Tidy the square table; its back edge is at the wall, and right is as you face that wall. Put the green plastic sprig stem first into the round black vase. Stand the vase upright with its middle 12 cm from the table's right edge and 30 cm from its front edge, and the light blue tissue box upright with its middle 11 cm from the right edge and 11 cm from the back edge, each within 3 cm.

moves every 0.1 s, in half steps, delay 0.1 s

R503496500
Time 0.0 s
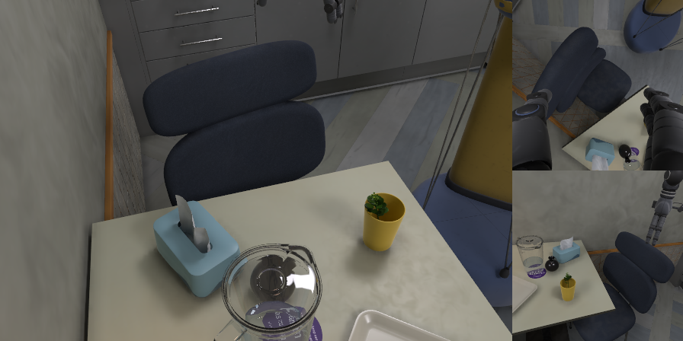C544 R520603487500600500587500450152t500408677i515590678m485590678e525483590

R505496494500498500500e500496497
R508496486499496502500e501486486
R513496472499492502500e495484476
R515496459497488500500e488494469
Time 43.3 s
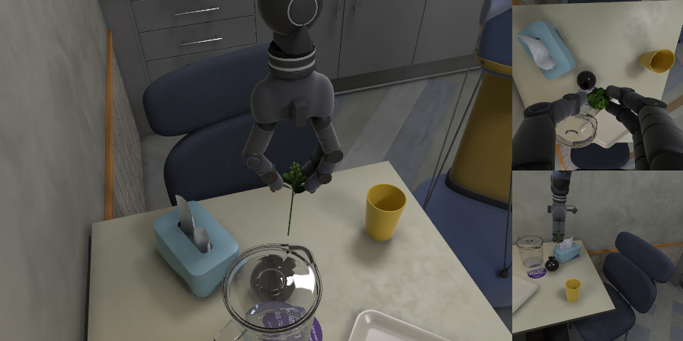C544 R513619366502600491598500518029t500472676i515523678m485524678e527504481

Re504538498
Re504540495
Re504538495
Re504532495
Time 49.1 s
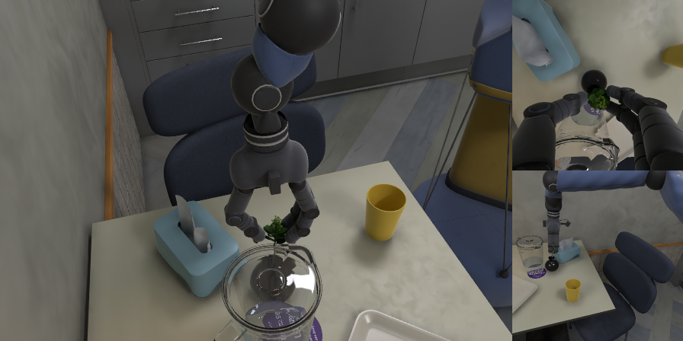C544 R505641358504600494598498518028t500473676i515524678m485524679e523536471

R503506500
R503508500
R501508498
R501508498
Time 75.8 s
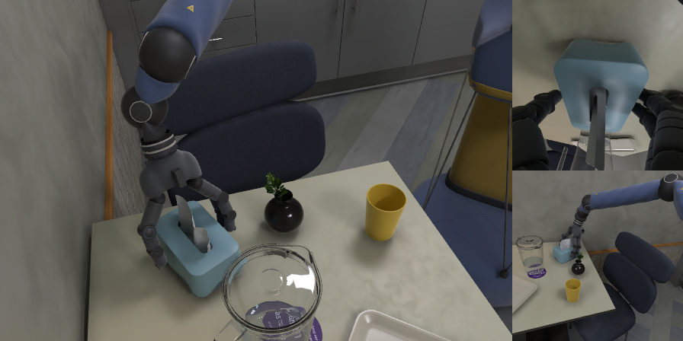C544 R466666374522591465578505563123t500426676i515572678m485572678e508550497

hold
hold
Rt500505501i500496500m500496500
hold
Rt500504500i500496500m500496500
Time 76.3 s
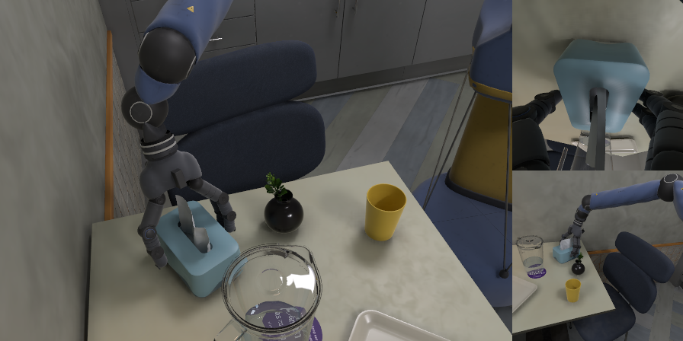C544 R466666374522591465578505563119t500429677i515570678m485571678e508550496

Ri500496500m500496500
Rt500501500i500496500m500496500
Rt500502500i500496500m500496500
Rt500503500i500501500m500496500
Rt500503500i500501500m500495500
Rt500503500
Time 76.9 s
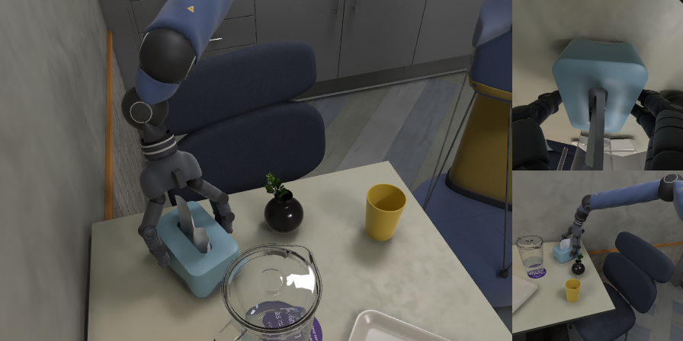C544 R466666374522591465578505563110t500433677i515566678m485564678e508550497

Rt500503500m500501500
Rt500501500
Rt500503500i500496500m500495500
Rt500510500i500491500m500490500
Rt500516500i500487501m500485500
Rm500487500
Rt500517500i500488500m500485500
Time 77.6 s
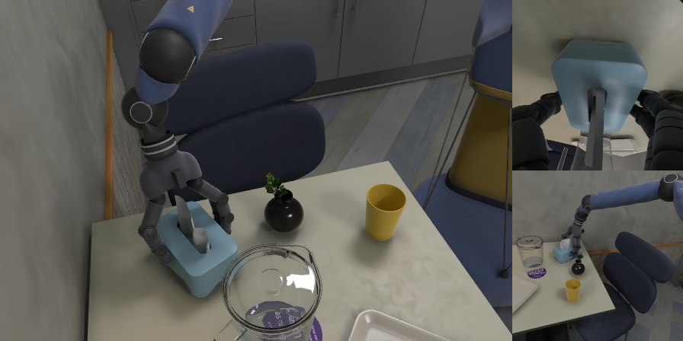C544 R466666374522591465578505563103t500437677i515563678m485561678e508550496

Ri500488500
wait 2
R503492500
R503488500
R503482500
R503478502
R503476502503502500500
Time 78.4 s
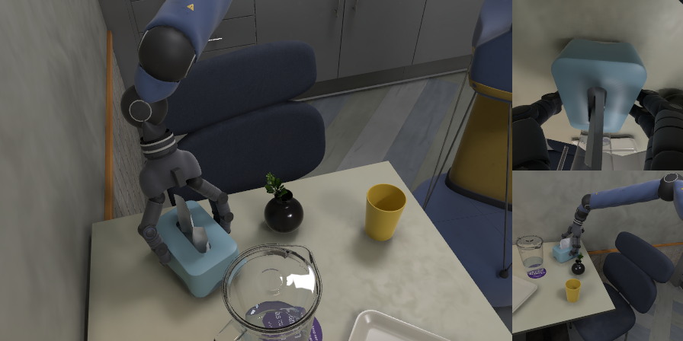C544 R466665373522591465578505563103t500437677i515563678m485561678e508549497

R500474503
R497476500500502500500
R493480502500504500500
R488486503500506500500
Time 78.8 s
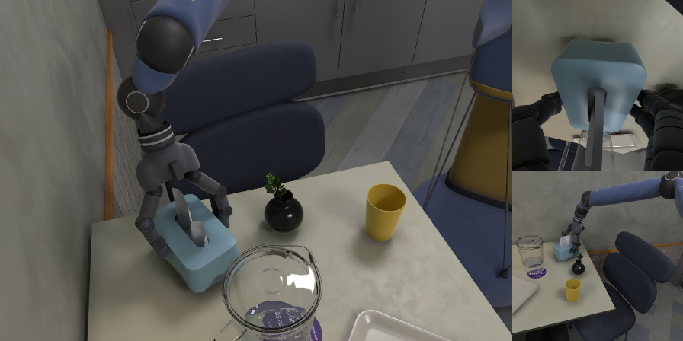C544 R466660374522591466578505562103t500437677i515563678m485561678e509547497

R485488504500508500500
R482492504499510502500
R482492504499510502500
R481494506500510500500
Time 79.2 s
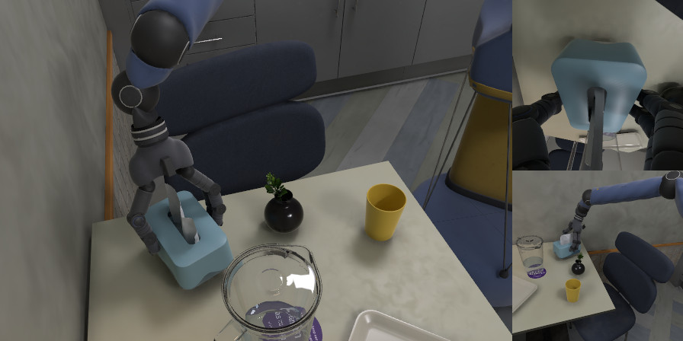C544 R462659374520591464582505557103t500437677i515563678m485561678e509547498

R479494505500512500500
R480496503500512500500
R479494505499512502500
R479494505499512502500
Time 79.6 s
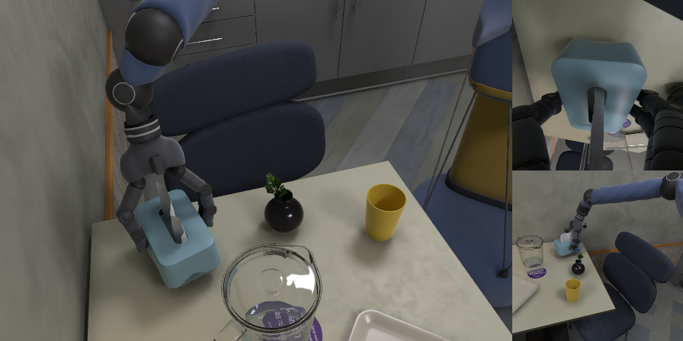C544 R457659375517591463586504550103t500437677i515563678m485561678e508548498

R479494505500510500500
R479496505500510500500
R479496505500512500500
R479494505500512500500e494522495
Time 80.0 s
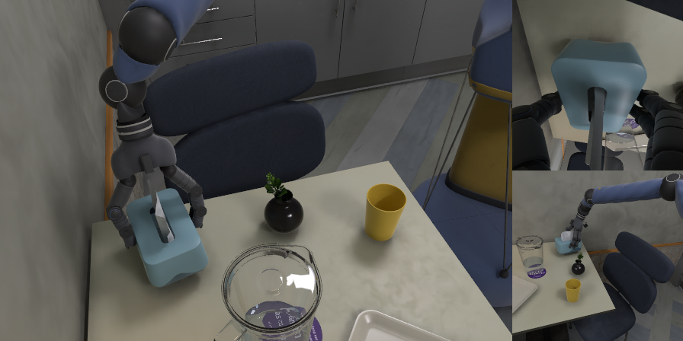C544 R452659376514591461590505543103t500437677i515563678m485561678e508549499

R479494505499512502500
R479496505499510502500
R480492503500510500500
R480492503502512501500
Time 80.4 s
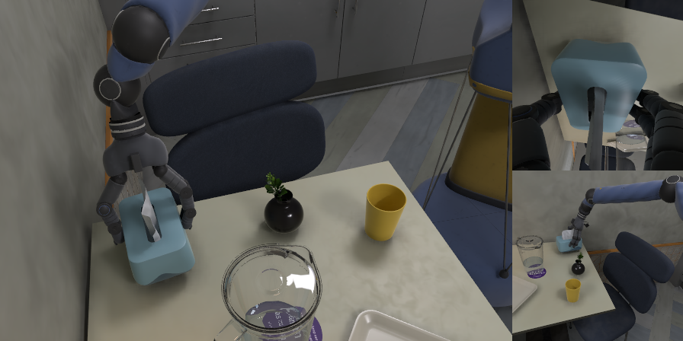C544 R447659377510591460593505535103t500437677i515563678m485561678e506551500

R482494504502512501500
R482498504499510502500
R485500504499508502500
R488504503500506500500
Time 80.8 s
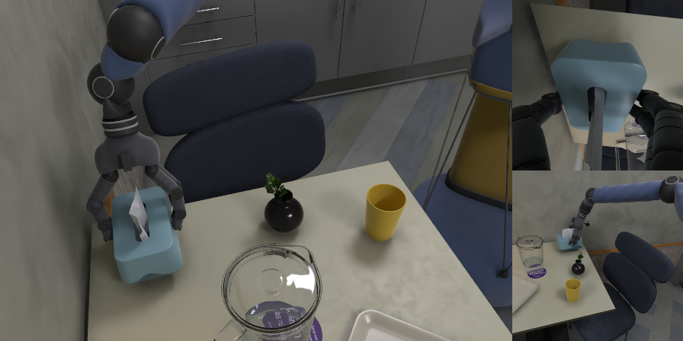C544 R442659377507591460596505528103t500437677i515563678m485561678e506552500

R493508502500506500500
R496510502
R500508503
R502504501
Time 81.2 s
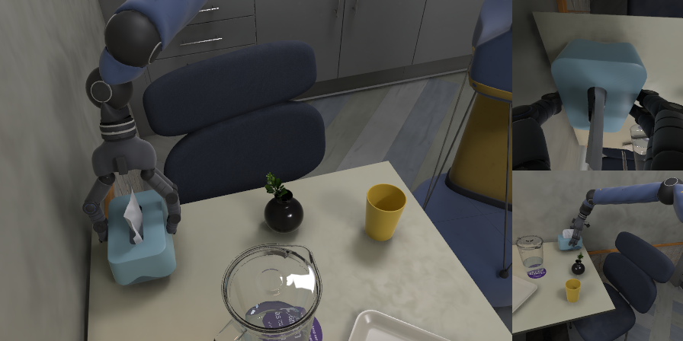C544 R440661378506591460597505524103t500437677i515563678m485561678e506554499

R502502501
R502500501
hold
hold
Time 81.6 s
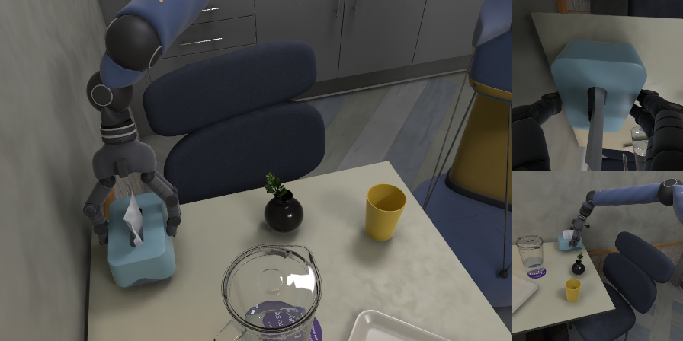C544 R439663378505591460597505524103t500437677i515563678m485561678e506555499

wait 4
R504498501
hold
R503498502
R502498501
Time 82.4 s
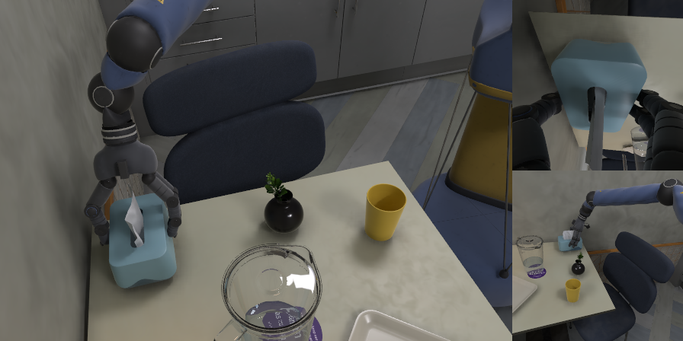C544 R440664378505591460597505524103t500437677i515563678m485561678e506555499

R502500501
R503500500
R503500502
R503498502
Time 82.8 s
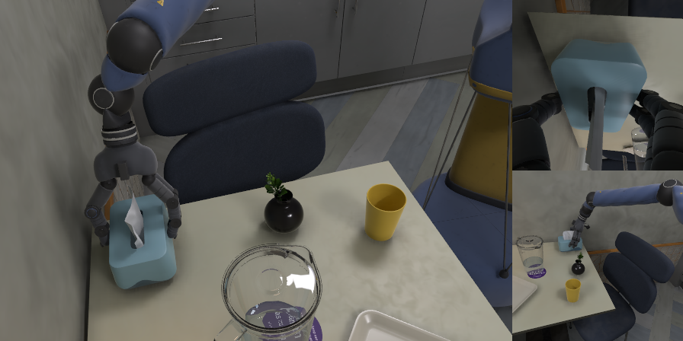C544 R439664378505591460597505524103t500437677i515563678m485561678e505555499

R503498502
R503498500
R502500501
hold
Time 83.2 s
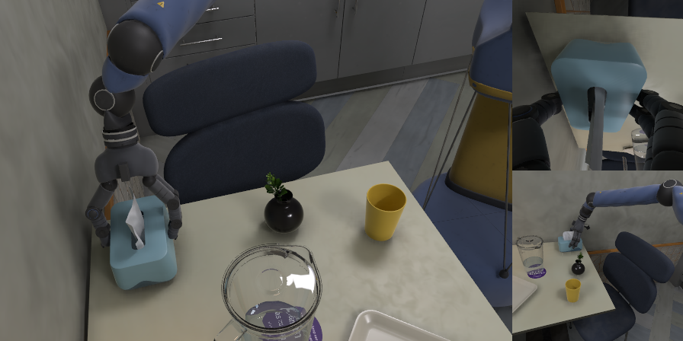C544 R440665378505591459597505524103t500437677i515563678m485561678e505556499

R503498502
R504498501
R503500500
R502500501
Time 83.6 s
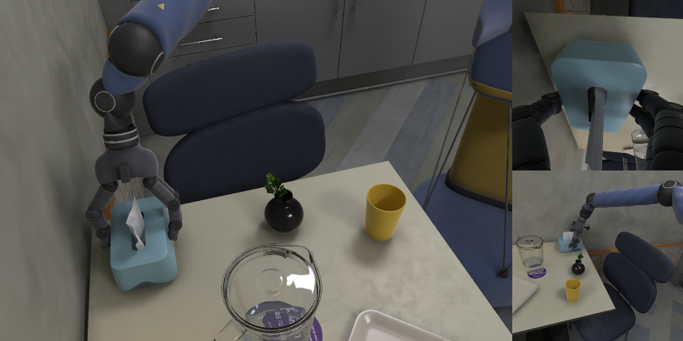C544 R440666378505591459597505524103t500437677i515563678m485561678e505556499

R502496501
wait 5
Rt500514500i500491500m500488500
Rt500505500i500497500m500496500
Rt500499500i500501500m500501500
Rt500498500i500502500m500502500
Rt500497500i500503500m500503500
Rt500496500i500504500m500504500
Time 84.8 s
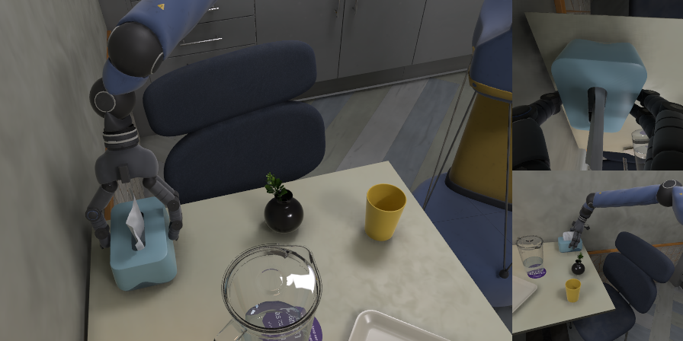C544 R439666378505591459597505524107t500435676i515565678m485563678e505556499

Rt500489500i500510500m500511500
Rt500491500i500508500
hold
Rm500502500
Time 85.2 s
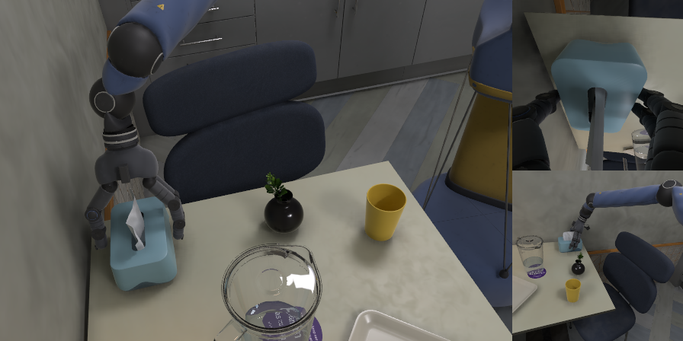C544 R439666378505591459597505524126t500425677i515573678m485573678e505556499

hold
hold
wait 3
R503490502
R501482506
